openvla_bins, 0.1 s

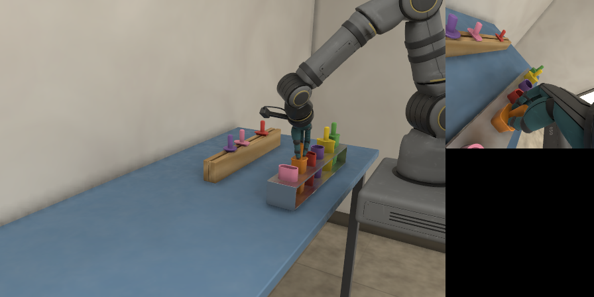R 208 13 1052, 0 95 32, 51 -28 81, 12, tips 13 27 105, 20 51 105, 6 50 105. Base. Camera 452, 1 -95 -30

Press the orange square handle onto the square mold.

128 127 128 128 128 128 52 128 127 128 128 129 128 128 129 128 128 128 128
